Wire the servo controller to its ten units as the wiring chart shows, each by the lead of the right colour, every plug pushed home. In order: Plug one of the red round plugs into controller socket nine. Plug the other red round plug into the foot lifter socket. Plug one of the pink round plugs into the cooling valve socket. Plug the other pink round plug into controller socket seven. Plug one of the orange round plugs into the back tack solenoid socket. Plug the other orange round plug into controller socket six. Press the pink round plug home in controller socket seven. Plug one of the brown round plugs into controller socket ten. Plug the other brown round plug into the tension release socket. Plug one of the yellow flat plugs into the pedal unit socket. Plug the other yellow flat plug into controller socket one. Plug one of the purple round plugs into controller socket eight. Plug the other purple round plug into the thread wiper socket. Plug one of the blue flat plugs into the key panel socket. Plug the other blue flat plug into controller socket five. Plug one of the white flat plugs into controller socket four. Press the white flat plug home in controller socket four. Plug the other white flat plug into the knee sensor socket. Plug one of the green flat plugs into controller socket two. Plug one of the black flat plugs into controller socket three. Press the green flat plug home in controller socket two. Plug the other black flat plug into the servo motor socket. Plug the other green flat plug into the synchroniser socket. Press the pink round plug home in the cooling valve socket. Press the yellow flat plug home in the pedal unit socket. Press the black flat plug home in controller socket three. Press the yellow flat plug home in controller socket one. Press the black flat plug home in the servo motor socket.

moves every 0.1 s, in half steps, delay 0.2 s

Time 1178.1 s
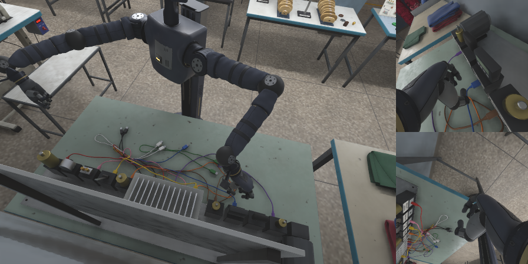C555 R331676406584534458469594515011t518529607i518565608m506543574r490541566l478540559e355635481 L552696307489597478404496529013t517473606i517433607m506457574r490460566l478461560e575614385

Le472454489
Le466452488
Le460450486
Le455450486
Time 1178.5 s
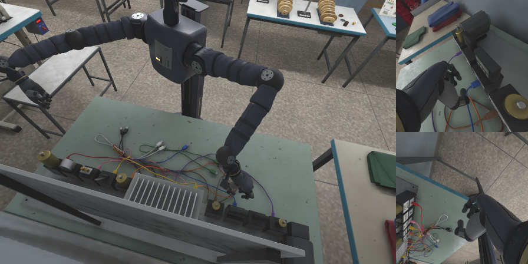C555 R331676406584534458469594515011t518529607i518565608m506543574r490541566l478540559e355635481 L552696307489597478404496529013t517473606i517433607m506457574r490460566l478461560e568605383

L499496504500498500500e458458488
L496494513500494500500e476474496
L493488521500488500500e489480503
L491484534500482500500
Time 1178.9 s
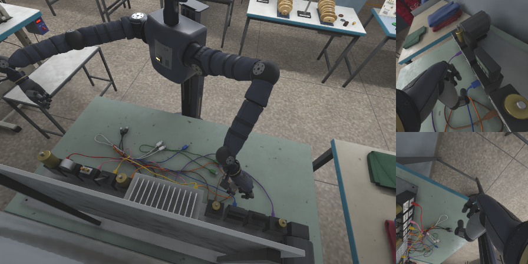C555 R331676406584534458469594515011t518529607i518565608m506543574r490541566l478540559e355635481 L552696308490597478404496528013t517473606i517433607m506457574r490460566l478461560e561596381

L488482545500476497500
L484476552500470497500
L480474556500468497500
L478476555499468499500
